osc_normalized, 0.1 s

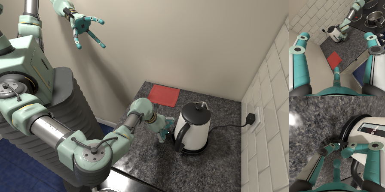R 559 -349 45, 44 -11 -89, 45 -83 33, 9, tips 0 0 146, 17 10 109, -16 9 108. L 370 2 444, 38 -82 -42, -91 -40 -4, 142, tips 0 82 147, 71 -41 147, -71 -41 147. Camera 359 -715 727, 20 68 -71, 93 -36 -8

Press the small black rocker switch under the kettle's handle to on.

[-0.004, 0.004, 0.034, 0.000, 0.000, 0.000, 0.87, 0.000, 0.000, 0.000, 0.000, 0.000, 0.000, 0.000, 0.000, 0.000, 0.000, 0.000, 0.000, 0.000, 0.000, 0.000, -1.00, 0.000, 0.000, 0.000, 0.000, 0.000, 0.000, 0.000, 0.000, 0.000]
